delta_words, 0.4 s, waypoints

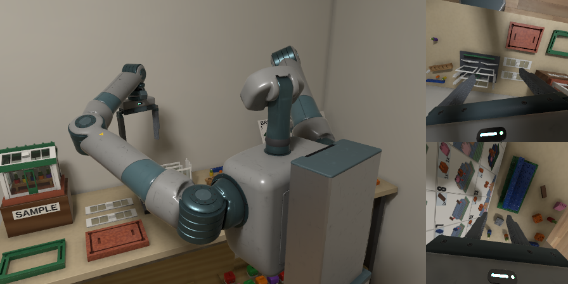R 412 646 1504, 0 100 0, 52 0 -85, 55. L -293 438 1210, 0 100 0, -78 0 -63, 128. Base. Camera 1561, -1 35 94, 100 2 0

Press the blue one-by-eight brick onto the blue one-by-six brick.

R left 125 up 25 near 34 tipnear 1 cw 2 L near 1 tipaway 0 B500500500
